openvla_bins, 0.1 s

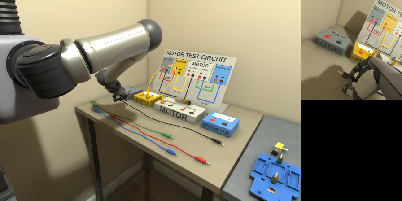R -158 1 914, -23 72 65, 81 -23 54, 2, tips 14 27 90, 15 47 92, 6 36 56, -8 34 50. Base. Camera 404, 1 -92 -39

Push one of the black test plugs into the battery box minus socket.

122 123 125 119 125 117 0 128 128 128 128 128 128 128 128 128 128 128 128 128 128 128
